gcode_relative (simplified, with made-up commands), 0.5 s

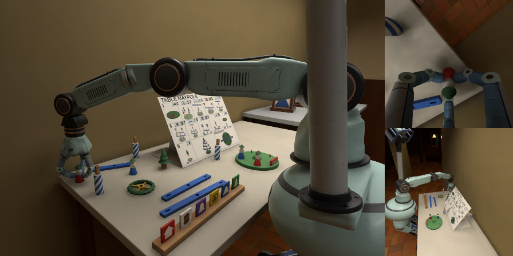R 596 333 17, 1 1 -100, 94 33 1, 16, tips 0 -18 133, 15 9 133, -11 6 133. Base. Camera -171 611 393, 65 -72 -26, -74 -67 2

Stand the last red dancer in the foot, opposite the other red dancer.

G91 G1 X-0.9 Y-1.1 Z6.5 A0.0 B0.0 C0.0 S0.5
M100 (thumb) 0.0 1.7 -1.1
M100 (index) -2.3 -1.4 -1.6
M100 (middle) 2.3 -1.1 -1.7
